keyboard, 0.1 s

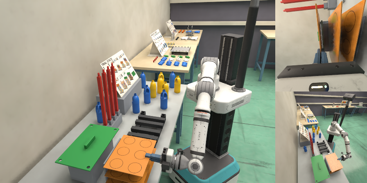R 17 720 761, -95 0 32, 0 100 0, 2. Base. Camera 868, -2 43 90, 100 5 0

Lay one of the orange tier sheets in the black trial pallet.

> d1 r8 w2 x1
